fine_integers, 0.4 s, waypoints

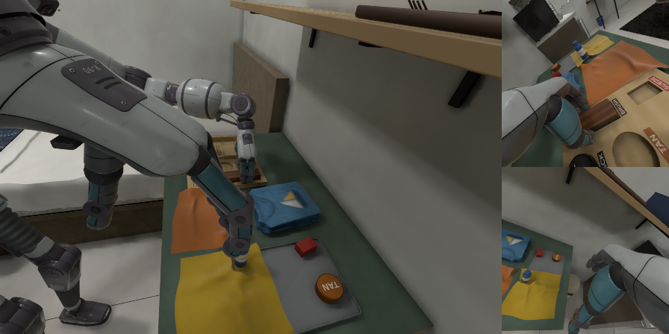R 666 -196 394, 0 0 -100, 100 0 0, 119, tips 21 -14 152, 30 130 154, 6 130 155. L 721 352 45, 2 4 -100, -33 94 3, 45, tips 22 -24 153, 34 -89 154, 9 -89 154. Base. Camera 748 -351 590, 0 81 -59, 99 6 8
66567,-19566,39371,22184,22201,-29,11900,2128,-1350,15193,2994,12960,15360,574,13027,15451,72083,35194,4471,-5284,30746,510,4462,2206,-2385,15342,3388,-8881,15424,949,-8894,15417,0,0,0

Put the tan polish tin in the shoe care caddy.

66544,-19560,39415,22183,22200,-22,11900,2126,-1344,15195,2996,12954,15362,572,13023,15453,75095,30740,10020,-7077,30355,556,6827,2148,-1374,15294,3386,-10185,15425,950,-10254,15416,19,-8,1
